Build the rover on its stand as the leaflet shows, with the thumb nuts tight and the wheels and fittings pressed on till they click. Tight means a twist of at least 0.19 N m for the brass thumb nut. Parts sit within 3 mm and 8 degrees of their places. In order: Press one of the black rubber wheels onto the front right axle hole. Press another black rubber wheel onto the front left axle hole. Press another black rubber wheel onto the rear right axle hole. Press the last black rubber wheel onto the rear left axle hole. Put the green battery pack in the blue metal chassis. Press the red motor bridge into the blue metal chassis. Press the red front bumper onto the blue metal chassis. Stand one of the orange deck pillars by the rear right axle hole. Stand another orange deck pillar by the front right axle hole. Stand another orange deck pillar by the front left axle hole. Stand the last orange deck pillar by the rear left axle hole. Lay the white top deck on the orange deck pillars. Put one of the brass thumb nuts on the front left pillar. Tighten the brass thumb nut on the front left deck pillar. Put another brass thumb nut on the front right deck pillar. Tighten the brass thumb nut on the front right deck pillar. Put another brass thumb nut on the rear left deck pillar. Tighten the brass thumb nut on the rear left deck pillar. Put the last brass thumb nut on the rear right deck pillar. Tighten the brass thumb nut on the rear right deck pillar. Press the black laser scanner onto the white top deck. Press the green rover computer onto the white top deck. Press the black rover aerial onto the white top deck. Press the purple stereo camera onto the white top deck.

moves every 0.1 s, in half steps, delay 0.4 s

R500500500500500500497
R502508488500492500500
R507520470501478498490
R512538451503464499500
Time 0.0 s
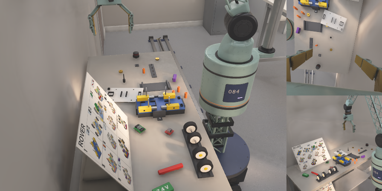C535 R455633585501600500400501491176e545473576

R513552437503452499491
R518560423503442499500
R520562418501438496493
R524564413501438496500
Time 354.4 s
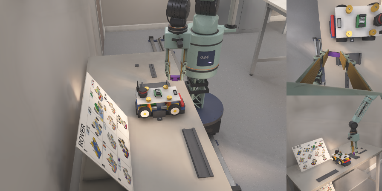C535 R536671537501600501400501503050e566498608

R495484456498428499500
R496488454498428499500
R496492452497430501500
R496496452497430501500
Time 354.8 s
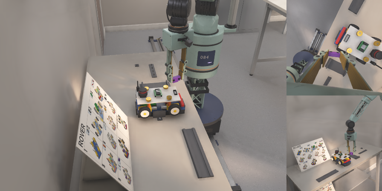C535 R535668528501600501410501457050e567500605

R496498454497428501500
R495502456498430499500
R495504460498436499500
R497506467497450501500
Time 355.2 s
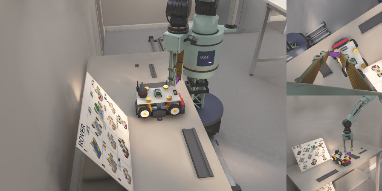C535 R534665517501600502450502413050e567503601

R499508478497464501500
R498506487497480501500
hold
hold
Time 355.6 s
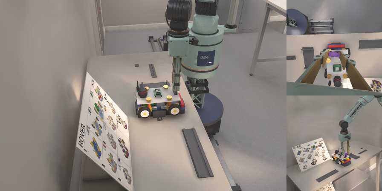C535 R533665508501600502498502400050e566507595

hold
hold
R500504500
R502510501
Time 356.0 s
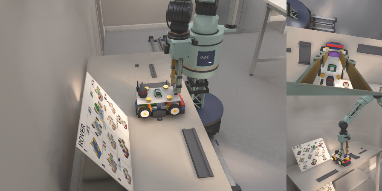C535 R533666506500600501510501401050e566509593

R502514501
hold
hold
R500512500
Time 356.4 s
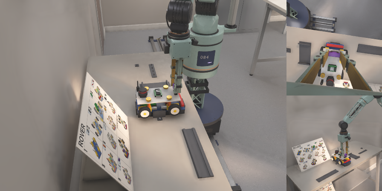C535 R533666506500600501510501401050e566509593

R501518498
R501520498
hold
R502512501
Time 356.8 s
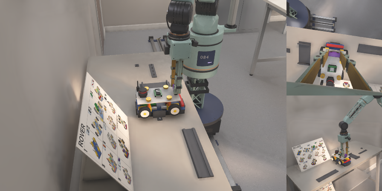C535 R533667506499600501510501401050e566509593

hold
hold
R500506500
R500502500501500498514
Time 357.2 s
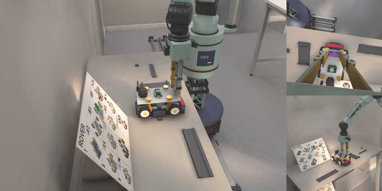C535 R533668506499600501510501401050e566510592

R502500501501500498510
hold
hold
hold
hold
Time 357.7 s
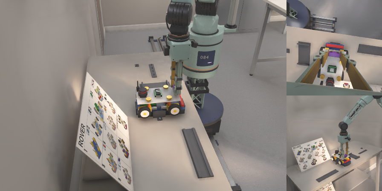C535 R533668506500600501510501401058e565510592

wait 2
R498480499
R496458499500500500513
R484436498
R468434495500500500534
R453442494
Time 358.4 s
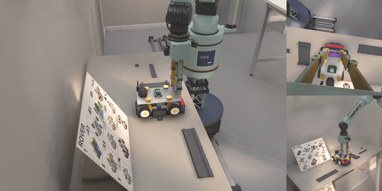C535 R533668506500600501510501401061e565510592

R449454494502500501531
R451464495
R456470497500500500500
R472484500
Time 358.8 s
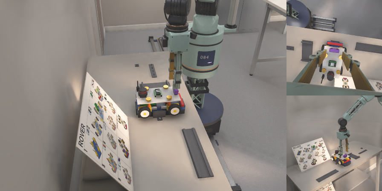C535 R531658506500600501510501401072e566506597

R491494501
hold
R500500500
hold
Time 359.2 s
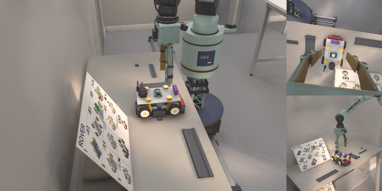C535 R520648504500600501510501401110e561506599

hold
hold
hold
hold
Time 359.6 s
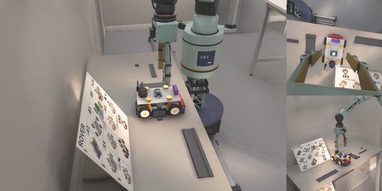C535 R519647504500600501510501401110e561506599

hold
hold
hold
hold
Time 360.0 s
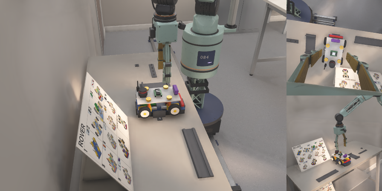C535 R519647504500600501510501401110e561506599

hold
hold
hold
hold
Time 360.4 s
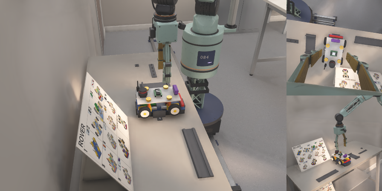C535 R519647504500600501510501401110e561506599

done
